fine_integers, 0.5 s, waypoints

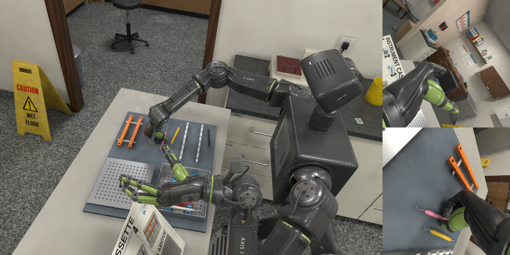R 543 -193 896, -45 -36 -82, 89 -22 -39, 0, tips 18 23 125, 20 41 116, 6 35 72, -9 33 68, -19 34 62. L 469 303 1334, 83 -56 3, -56 -82 10, 96, tips 15 12 123, 21 -106 124, 4 -106 125, -13 -107 122, -28 -104 102. Base. Camera 355 696 1839, 5 -72 -69, -98 -15 9
54324,-19339,89577,-22493,-19517,9426,36,1801,2294,12548,2024,4113,11623,602,3548,7184,-921,3321,6778,-1935,3393,6169,46930,30303,133388,18435,-4632,18467,9600,1504,1198,12309,2111,-10565,12424,396,-10618,12530,-1255,-10690,12154,-2815,-10436,10223,0,0,0

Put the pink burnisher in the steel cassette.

54311,-19338,90475,-22507,-19516,9418,34,2091,2958,12442,2070,4094,11517,608,3541,7245,-950,3373,6647,-1853,3424,6181,46978,30303,133369,18425,-4644,18485,9600,1502,1195,12310,2112,-10562,12425,396,-10616,12531,-1257,-10692,12153,-2816,-10435,10223,11,1,1
